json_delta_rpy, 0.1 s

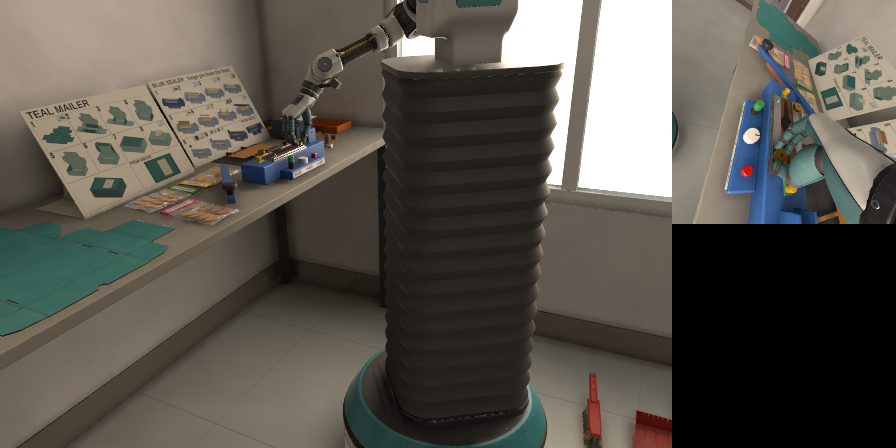R 335 -450 865, 0 -1 -100, 87 50 0, 13, tips 14 34 123, 24 62 125, 6 62 124, -10 43 56, -22 42 51. Base. Camera 397 1229 1277, -9 -92 -38, -99 12 -5

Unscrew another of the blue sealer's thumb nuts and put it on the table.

{"arm": {"position": {"x": 0.8, "y": -0.4, "z": 0.0}, "rotation": {"roll": 0.4, "pitch": 0.4, "yaw": 7.1}, "grip": 0.00, "thumb": {"thumb_x": -0.5, "thumb_y": -2.8, "thumb_z": 1.1}, "index": {"index_x": -0.1, "index_y": 1.9, "index_z": 0.2}, "middle": {"middle_x": 0.0, "middle_y": 1.7, "middle_z": 0.2}}}
